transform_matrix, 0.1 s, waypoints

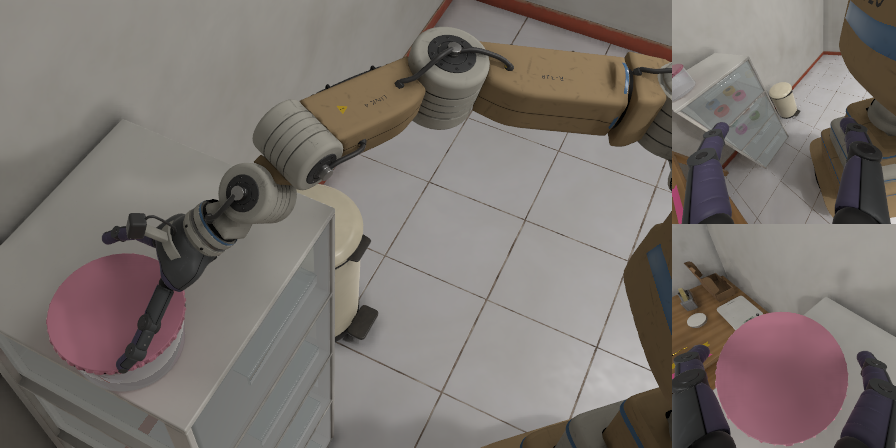R 737 -304 986, 80 -3 -60, -3 -100 0, 126, tips 0 -90 136, 0 90 136. L 284 90 972, 0 -89 -46, -97 11 -22, 126, tips 0 75 146, 0 -74 147. Camera 628 241 1795, -18 -57 -80, -96 29 0
right matrix: 0.602 -0.035 0.798 0.737 -0.019 -0.999 -0.030 -0.304 0.798 0.003 -0.602 0.986; gripper: 0.126; thumb: 0.000 -0.090 0.136; index: 0.000 0.090 0.136
left matrix: -0.251 -0.968 0.001 0.284 -0.445 0.114 -0.888 0.090 0.860 -0.223 -0.459 0.972; gripper: 0.126; thumb: 0.000 0.075 0.146; index: 0.000 -0.074 0.147

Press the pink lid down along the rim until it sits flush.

right matrix: 0.602 -0.034 0.798 0.732 -0.018 -0.999 -0.029 -0.303 0.798 0.003 -0.602 0.988; thumb: 0.000 -0.074 0.147; index: 0.000 0.072 0.147
left matrix: -0.251 -0.968 0.002 0.284 -0.445 0.114 -0.888 0.090 0.859 -0.224 -0.460 0.972
